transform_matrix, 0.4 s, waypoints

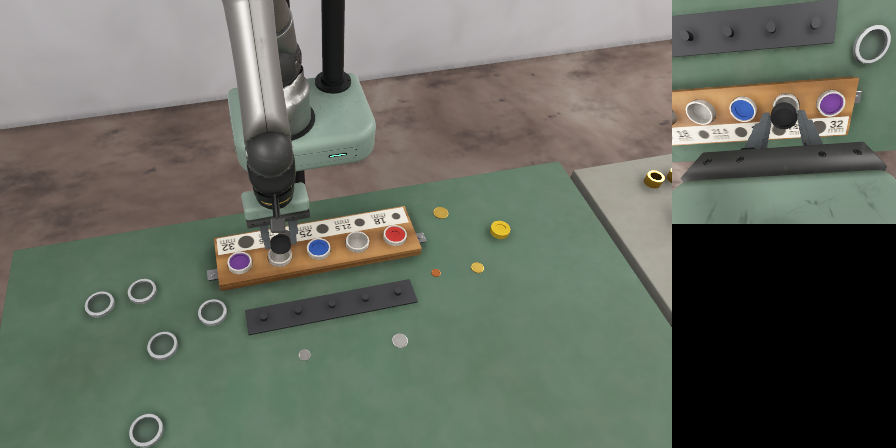R 401 -55 78, 0 0 -100, 2 -100 0, 38. Base. Camera 1066 -98 919, -62 14 -77, 22 98 0
matrix: 1.000 0.017 0.000 0.401 0.017 -1.000 0.002 -0.055 0.000 -0.002 -1.000 0.078; gripper: 0.038
base: 0.000 0.000 0.000

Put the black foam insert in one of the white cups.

matrix: 1.000 0.014 0.000 0.400 0.014 -1.000 -0.004 -0.059 0.000 0.004 -1.000 0.064; gripper: 0.035
